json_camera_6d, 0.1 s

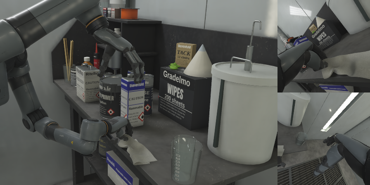R -54 -51 818, -3 95 30, 96 11 -25, 96, tips 17 -13 122, 29 106 123, 6 107 125, -18 107 121. L -49 184 1205, 31 65 70, -48 74 -47, 4, tips 17 -36 124, 24 -57 125, 6 -55 125, -13 -40 67. Camera 598, 3 -95 -30
{"right": {"position": [-0.054, -0.051, 0.818], "rotation": [0.271, -0.278, 0.921, 0.962, 0.111, -0.249], "gripper": 0.096, "thumb": [0.017, -0.013, 0.122], "index": [0.029, 0.106, 0.123], "middle": [0.006, 0.107, 0.125], "ring": [-0.018, 0.107, 0.121]}, "left": {"position": [-0.049, 0.184, 1.205], "rotation": [0.818, 0.192, -0.542, -0.484, 0.738, -0.471], "gripper": 0.004, "thumb": [0.017, -0.036, 0.124], "index": [0.024, -0.057, 0.125], "middle": [0.006, -0.055, 0.125], "ring": [-0.013, -0.040, 0.067]}}

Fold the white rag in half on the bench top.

{"right": {"position": [-0.053, -0.051, 0.818], "rotation": [0.271, -0.278, 0.921, 0.962, 0.111, -0.249], "gripper": 0.096, "thumb": [0.017, -0.013, 0.122], "index": [0.029, 0.106, 0.124], "middle": [0.006, 0.107, 0.125], "ring": [-0.018, 0.107, 0.121]}, "left": {"position": [-0.043, 0.177, 1.214], "rotation": [0.857, 0.174, -0.485, -0.472, 0.645, -0.601], "gripper": 0.000, "thumb": [0.017, -0.042, 0.124], "index": [0.024, -0.052, 0.125], "middle": [0.006, -0.049, 0.125], "ring": [-0.013, -0.040, 0.067]}}
